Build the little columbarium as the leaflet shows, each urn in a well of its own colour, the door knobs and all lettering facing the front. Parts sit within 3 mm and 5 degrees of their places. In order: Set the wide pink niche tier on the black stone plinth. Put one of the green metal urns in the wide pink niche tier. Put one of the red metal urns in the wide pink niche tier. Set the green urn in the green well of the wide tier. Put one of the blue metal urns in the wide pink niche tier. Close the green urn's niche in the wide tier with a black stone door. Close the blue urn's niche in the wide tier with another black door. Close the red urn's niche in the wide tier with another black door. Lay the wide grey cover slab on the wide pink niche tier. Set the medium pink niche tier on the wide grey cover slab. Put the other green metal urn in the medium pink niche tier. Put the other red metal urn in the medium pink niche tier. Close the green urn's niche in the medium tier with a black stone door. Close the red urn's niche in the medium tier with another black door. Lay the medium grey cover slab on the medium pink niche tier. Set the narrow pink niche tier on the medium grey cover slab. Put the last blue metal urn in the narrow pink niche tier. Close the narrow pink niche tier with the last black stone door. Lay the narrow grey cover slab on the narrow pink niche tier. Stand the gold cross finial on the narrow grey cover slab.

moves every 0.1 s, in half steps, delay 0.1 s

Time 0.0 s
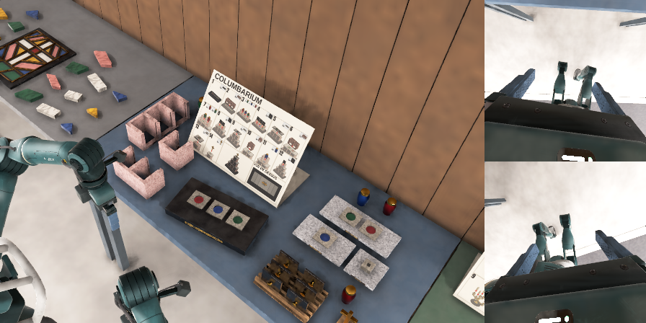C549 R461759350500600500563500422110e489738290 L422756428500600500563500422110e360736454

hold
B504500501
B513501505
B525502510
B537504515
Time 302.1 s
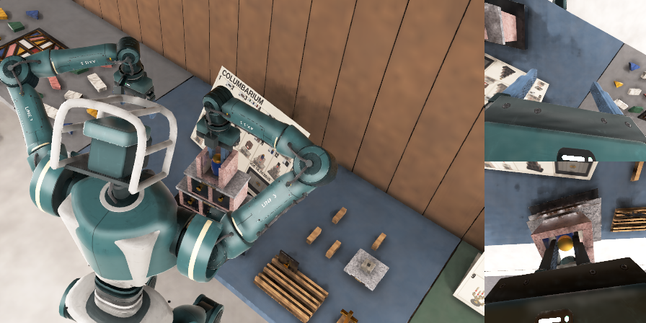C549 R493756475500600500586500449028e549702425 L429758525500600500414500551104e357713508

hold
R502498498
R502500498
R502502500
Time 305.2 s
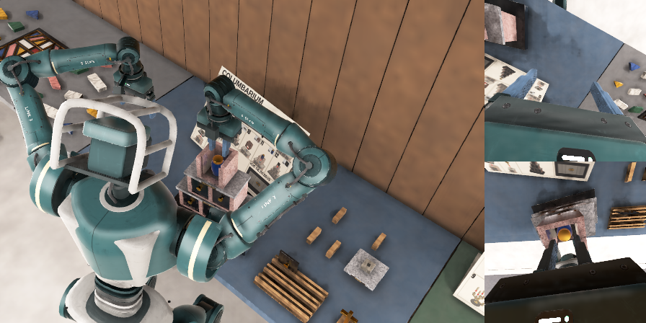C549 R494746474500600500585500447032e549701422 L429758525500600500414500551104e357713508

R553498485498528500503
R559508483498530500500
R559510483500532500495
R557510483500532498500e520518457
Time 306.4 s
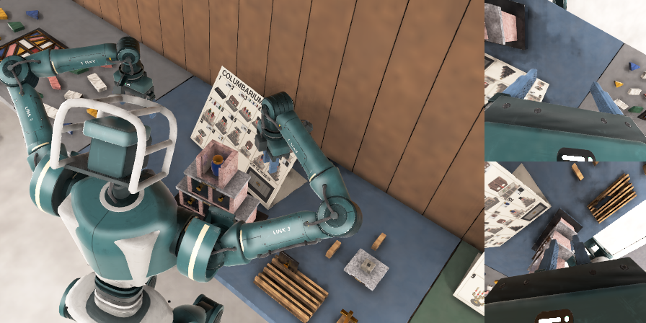C549 R530750463500600500533500405029e562714398 L429758525500600500414500551104e357713508

R529548474500532500494
R528550471500532500500
R528550471500530500493
R527550473500530498500
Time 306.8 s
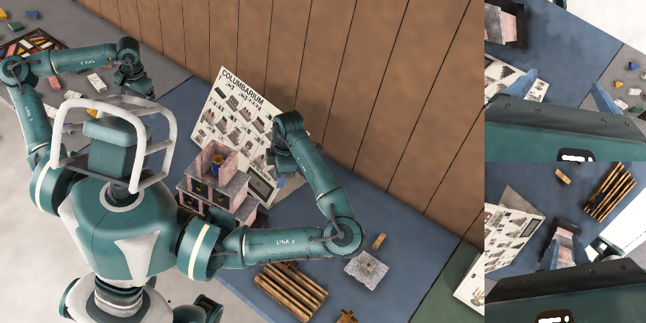C549 R536760457499600500510500400026e565723390 L429758525500600500414500551104e357713508

R527552473500530498500
R528552471500530500500
R528552471500530500500
R530552472500530500500
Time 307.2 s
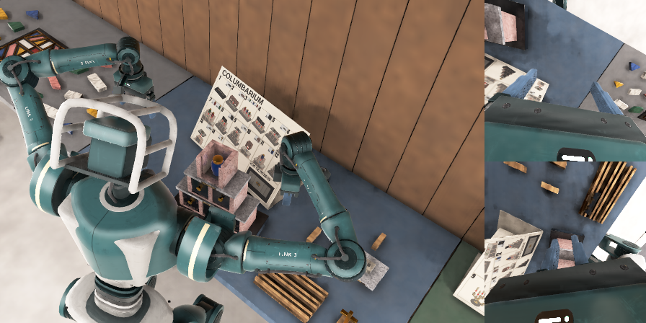C549 R542771451500600500486500401025e567735382 L429758525500600500414500551104e357713508

R528552471498532500497
R522552465498532500500
R514554459500530500500
R505554452500530500500
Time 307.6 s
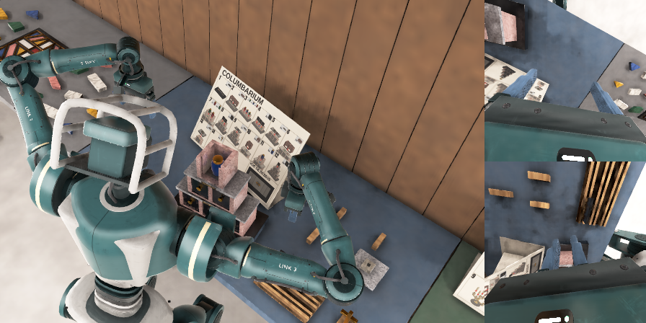C549 R548783444499600500463500407022e566747374 L429758525500600500414500551104e357713508

R495552450500528500500e471558446
R489550449500528498500
R489544449500526498500e461536444
R492534462500518500503
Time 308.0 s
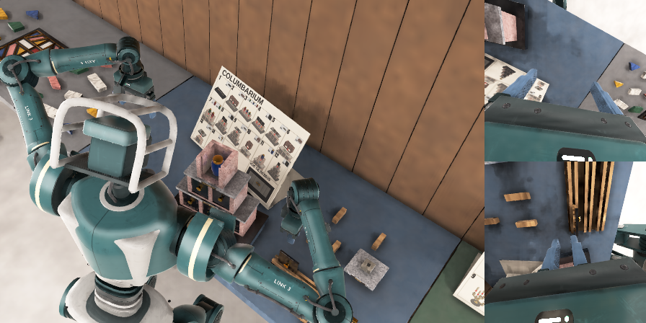C549 R548794433500600500444500417022e560761362 L429758525500600500414500551104e357713508

R493524474498512500500e478508469
R497516488500506500500
R498514496500502500496
R500522498
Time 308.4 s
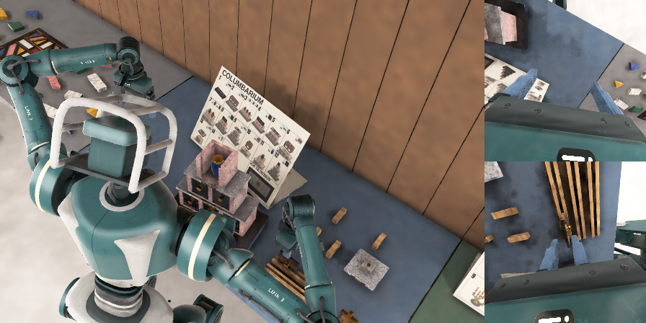C549 R546800427500600500435500424025e554764354 L429758525500600500414500551104e357713508

R500530498
R500534500
R500534500
R500526500
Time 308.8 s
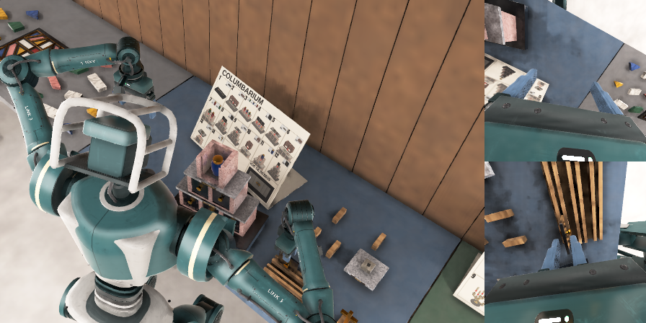C549 R546806427500600500435500424021e553764353 L429758525500600500414500551104e357713508

R500516500
R500508500
hold
R500500500
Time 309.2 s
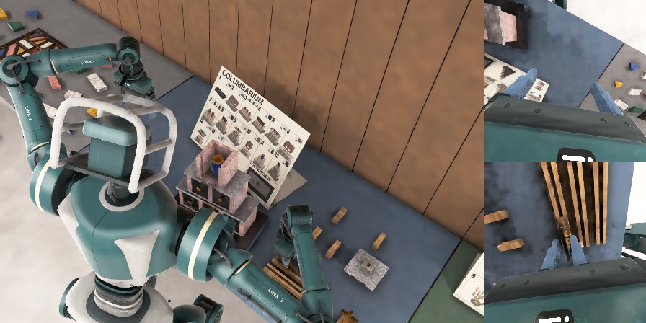C549 R546811427500600500435500424021e552763352 L429758525500600500414500551104e357713508

R500500500500500500479
hold
hold
hold
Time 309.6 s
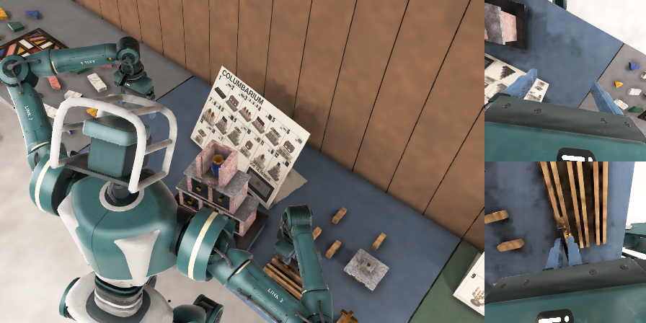C549 R546811427500600500435500424007e552764352 L429758525500600500414500551104e357713508

hold
hold
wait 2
R500490500
R502476502
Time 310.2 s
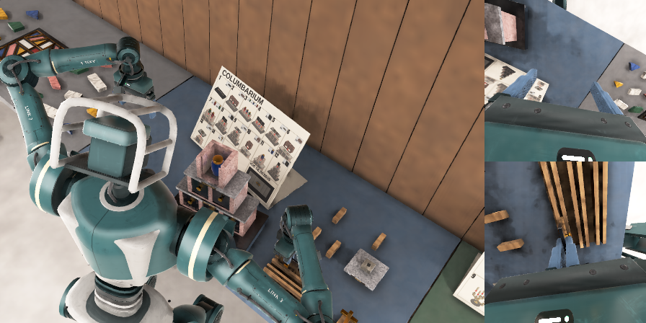C549 R546810427500600500435500424005e552764352 L429758525500600500414500551104e357713508

R500454502e509502513
R502436506
R509432517
R519434527500498500500
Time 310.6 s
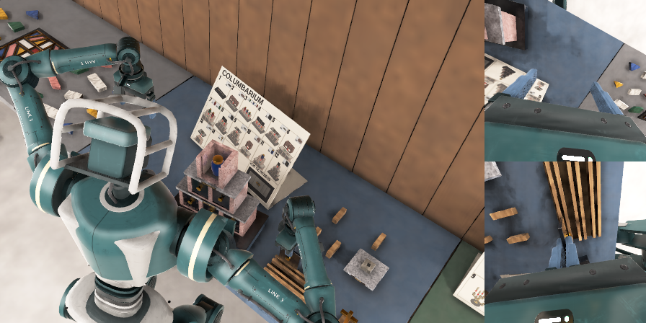C549 R547799428500600501435501424005e554763354 L429758525500600500414500551104e357713508

R528448540498496502500
R535456550498496500500
R529454554500496500500
R513446553502496500500
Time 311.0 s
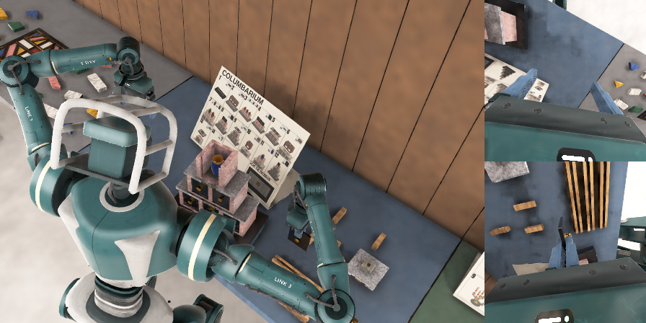C549 R553788437500600499437499422005e562755364 L429758525500600500414500551104e357713508

R492440544
R474436535500498498500
R468434530500496500500
R470434530
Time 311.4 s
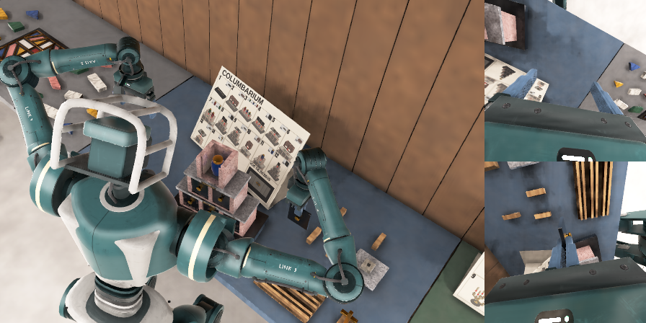C549 R550775446500600500439500421005e567746376 L429758525500600500414500551104e357713508

R470438530500498500500e504448544
R468438530500498500500
R466436530500498500500
R466436530500496500500
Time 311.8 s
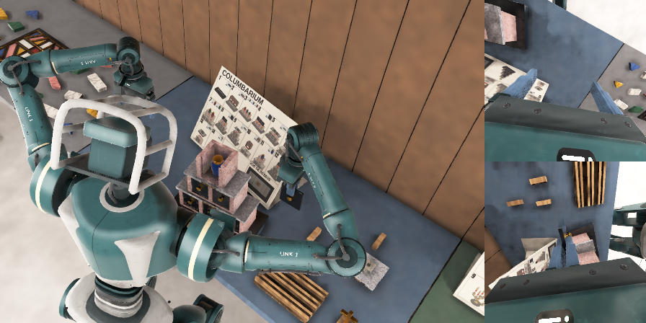C549 R543760453499600500441499420005e568735386 L429758525500600500414500551104e357713508

R462438528
R457436526500498500500
R449440521500496500500
R445444515e480448535
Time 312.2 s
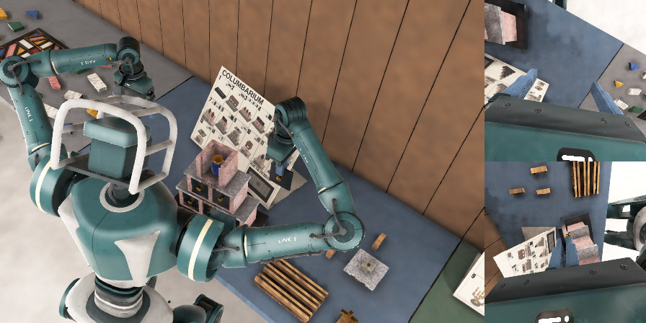C549 R534746459500600500442500418005e566724397 L429758525500600500414500551104e357713508

R443448511500496500500
R441448511e471446526
R439450513500496500500e465442520
R439454511500496500500
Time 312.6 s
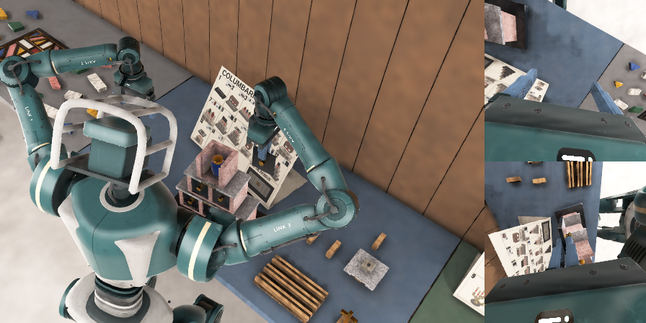C549 R522735461500600500444500417005e561712404 L429758525500600500414500551104e357713508

R433468510500496502500
R425482512500496502500e468462528
R423492512502496500500
R421498510502496500500
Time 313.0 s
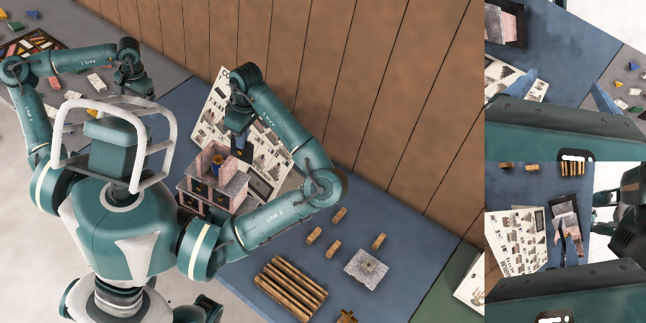C549 R506729464500600500447500415005e553702410 L429758525500600500414500551104e357713508

R425500508
R431500508500498502500e464472528
R448498507
R468498504500498500500
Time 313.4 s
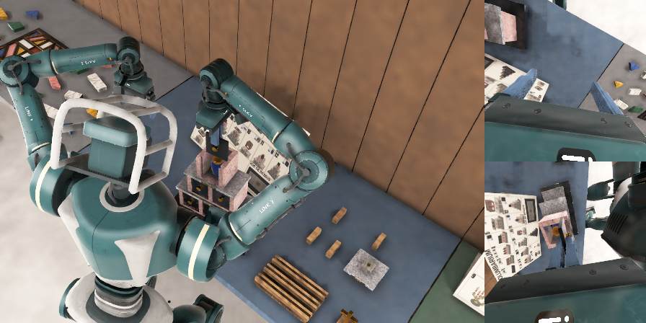C549 R491729466500600500449500414005e545695417 L429758525500600500414500551104e357713508

R486504501
R498510500
R500518500
R500524500
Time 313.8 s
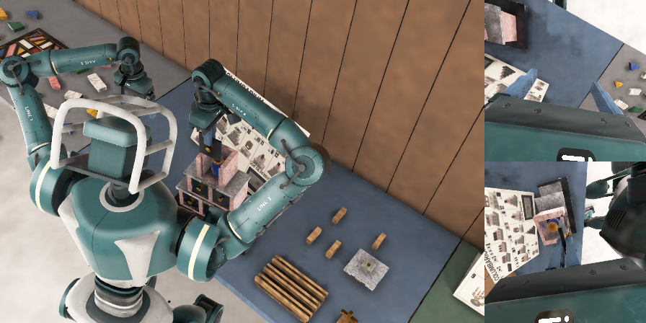C549 R488730466500600500450500414005e543694419 L429758525500600500414500551104e357713508

R500522500
R502514500
hold
hold
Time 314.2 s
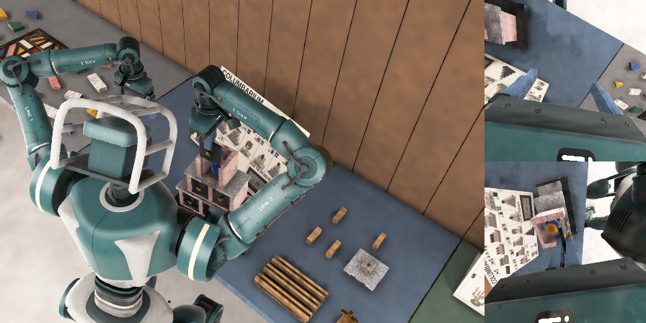C549 R488734466500600500449500414005e545695419 L429758525500600500414500551104e357713508

hold
R500500500
R500500502
hold
R500502502
R500504500
R500504500
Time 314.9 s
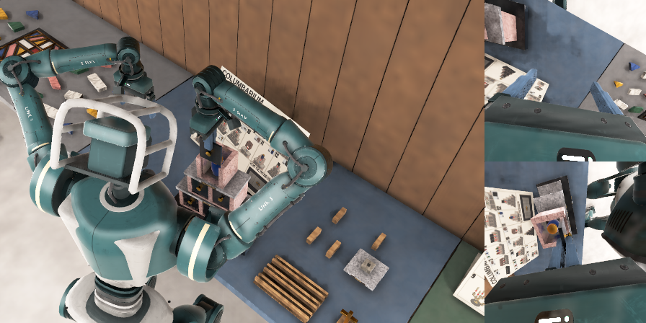C549 R488735466500600500450500414005e545696420 L429758525500600500414500551104e357713508

R500502500
R500502500
R500504500
hold
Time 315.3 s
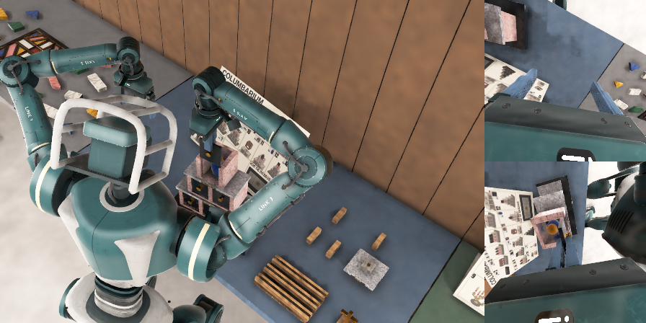C549 R488735466500600500450500414005e545696420 L429758525500600500414500551104e357713508

R500502500
R500502500
R500504500
R500506500
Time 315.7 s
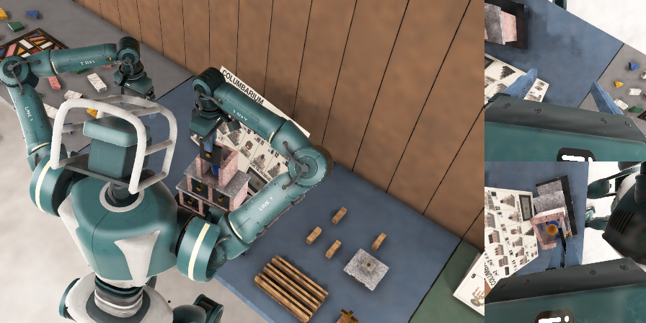C549 R488736466500600500450500414005e545696420 L429758525500600500414500551104e357713508

R500508500
R500510500e498498496
R500512500
R500510500
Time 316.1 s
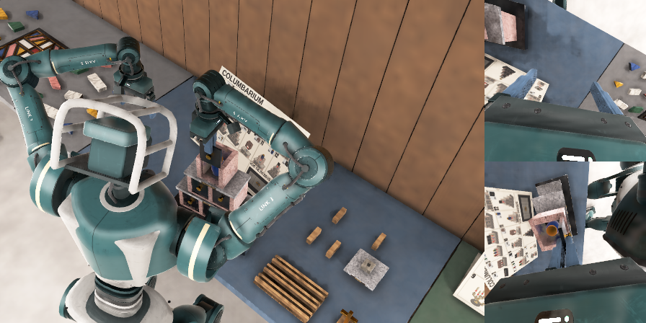C549 R488738466500600500449500414005e545696420 L429758525500600500414500551104e357713508

R500510500
R500510500
R500510500
R500510500
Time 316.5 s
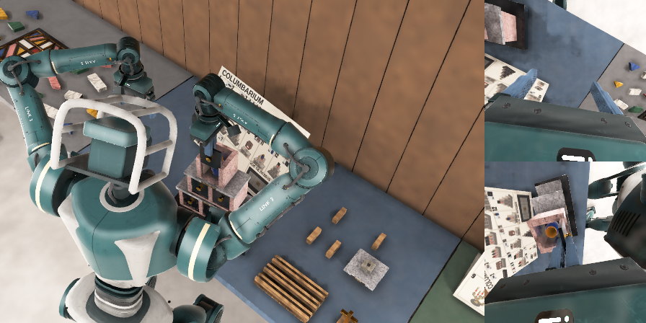C549 R488741466500600500450500414005e546697420 L429758525500600500414500551104e357713508

R500512500
R500512500
R500510500
R500510502
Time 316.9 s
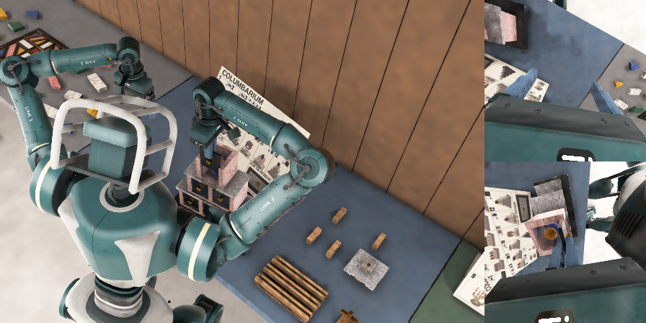C549 R488743466500600500450500414005e546697420 L429758525500600500414500551104e357713508

R500512502
R500512502
R502510500
R502510500
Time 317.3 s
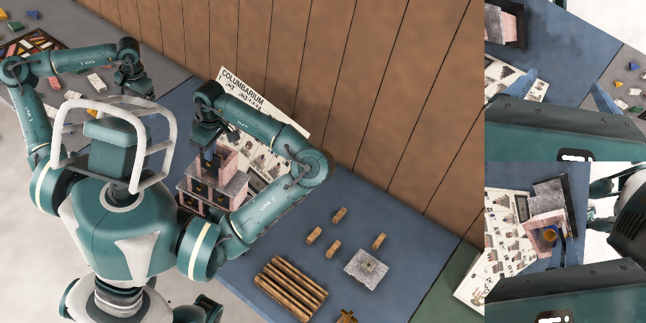C549 R488746467500600500449500414005e547698421 L429758525500600500414500551104e357713508

R500512500
R500512502
R500510502
R500510500
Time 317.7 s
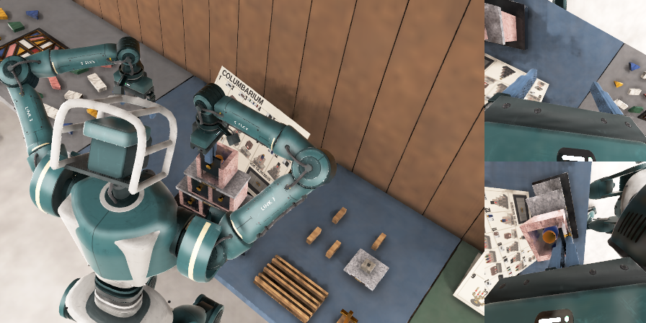C549 R488748467500600500449500414005e547699421 L429758525500600500414500551104e357713508

R500510500
R500510500
R500510500
R500510500
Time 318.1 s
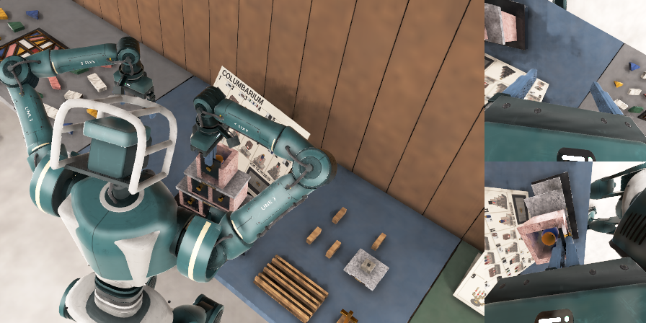C549 R488750467500600500449500414005e548700421 L429758525500600500414500551104e357713508

R500512500
R500512500
R500512500
R500510500e498498498
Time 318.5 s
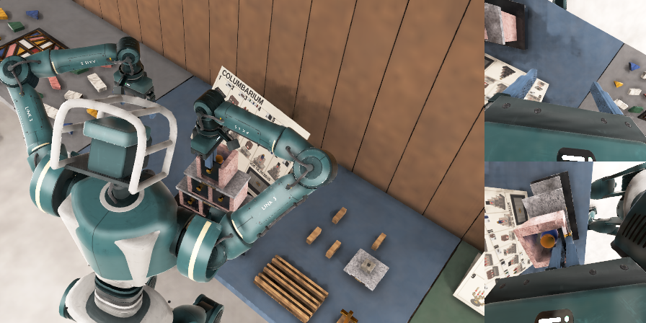C549 R488753467500600500449500414005e548700422 L429758525500600500414500551104e357713508

R502510500
R502510500
R500512500
R500500500
